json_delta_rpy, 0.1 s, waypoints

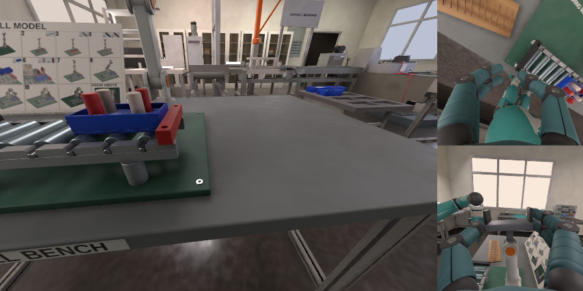R 531 165 395, -20 95 24, 98 18 11, 71, tips 0 -47 146, 12 41 147, -12 41 147. L 300 403 191, 0 0 -100, 65 -76 0, 24, tips 0 21 145, 12 -20 147, -12 -20 146. Base. Head 3 30. Camera 188 6 139, 87 5 -50, 6 -100 0

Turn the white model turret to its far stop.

{"right": {"position": {"x": -67.2, "y": -14.2, "z": -18.0}, "rotation": {"roll": 2.4, "pitch": -13.3, "yaw": 0.1}, "grip": 0.45, "thumb": {"thumb_x": 0.0, "thumb_y": 17.7, "thumb_z": -2.0}, "index": {"index_x": 0.0, "index_y": -14.6, "index_z": -2.1}, "middle": {"middle_x": 0.0, "middle_y": -11.5, "middle_z": -1.1}}, "left": {"position": {"x": -1.0, "y": 0.3, "z": -0.7}, "thumb": {"thumb_x": 0.0, "thumb_y": 0.1, "thumb_z": 0.0}, "index": {"index_x": 0.0, "index_y": 0.2, "index_z": 0.0}, "middle": {"middle_x": 0.0, "middle_y": 0.4, "middle_z": 0.2}}, "base": {"forward": -0.1, "left": -0.5, "turn_left": 0.0}, "head": {"pan": 0.0, "tilt": -0.1}}
